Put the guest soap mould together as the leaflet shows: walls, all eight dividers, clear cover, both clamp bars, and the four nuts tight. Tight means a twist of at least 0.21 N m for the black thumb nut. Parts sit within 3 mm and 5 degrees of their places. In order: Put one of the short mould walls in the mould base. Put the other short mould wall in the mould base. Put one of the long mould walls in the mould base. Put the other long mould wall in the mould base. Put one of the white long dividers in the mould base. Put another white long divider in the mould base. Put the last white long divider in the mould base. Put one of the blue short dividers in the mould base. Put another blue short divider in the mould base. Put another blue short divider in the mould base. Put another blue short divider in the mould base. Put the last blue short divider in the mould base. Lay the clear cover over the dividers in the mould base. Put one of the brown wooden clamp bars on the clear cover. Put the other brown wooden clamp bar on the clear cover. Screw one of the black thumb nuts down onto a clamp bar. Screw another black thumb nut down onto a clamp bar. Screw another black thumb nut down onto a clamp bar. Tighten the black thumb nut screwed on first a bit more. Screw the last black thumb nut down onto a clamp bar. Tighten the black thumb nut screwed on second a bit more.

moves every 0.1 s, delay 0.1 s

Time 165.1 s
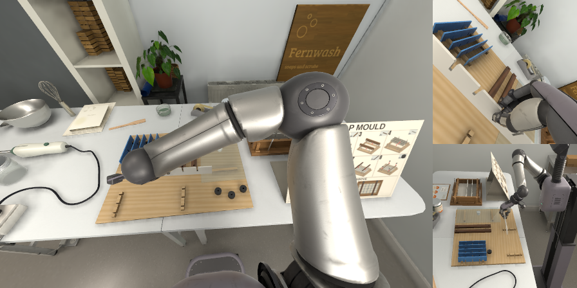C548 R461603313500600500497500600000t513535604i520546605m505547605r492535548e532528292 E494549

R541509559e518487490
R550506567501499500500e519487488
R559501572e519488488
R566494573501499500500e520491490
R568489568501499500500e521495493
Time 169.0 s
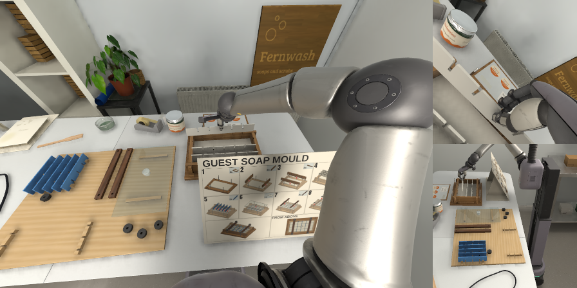C548 R505602362500600500493500600000t513535604i520546605m506546605r492536547e547522286 E494549

hold
hold
hold
hold
hold
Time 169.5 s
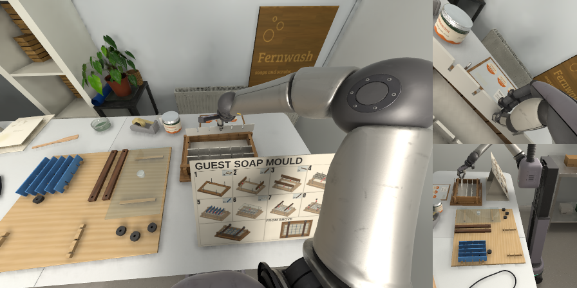C548 R505602363500600500493500600000t513535604i520546605m506546605r492536547e549522287 E494549

R497503498
R493507497
R492515496
R496522498
R499524499
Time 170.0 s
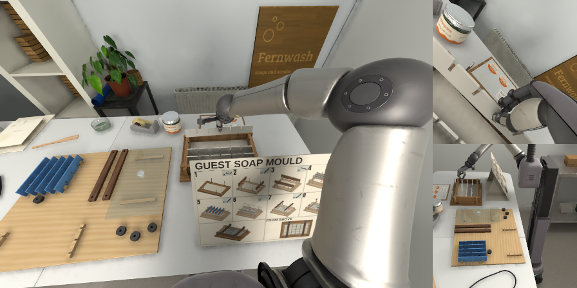C548 R504604362500600500493500600000t513535604i520546605m506546605r492536547e547523287 E494549

R500520499
R499512499
hold
hold
hold
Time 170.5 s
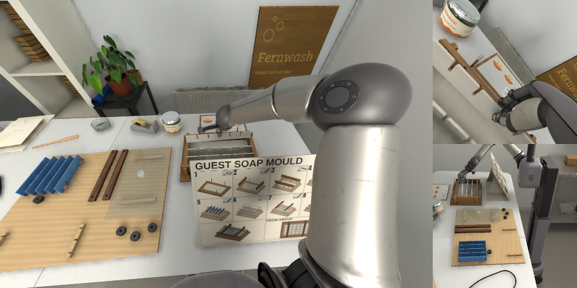C548 R503612362500600500493500600000t513535604i520546605m506546605r492536547e544525290 E494549

R500501499502501500500
R500502500503502499500
R500503501505503498500
R499503501505503498500e479496496
R499504501504503498500
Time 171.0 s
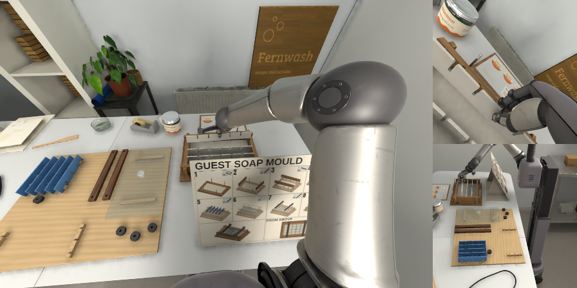C548 R504613362501600503495497600000t513535604i520546605m506546605r492536547e541524289 E494549

R500505500503502499500
R499506500
R498505499
R497504499
R498503499500500501500
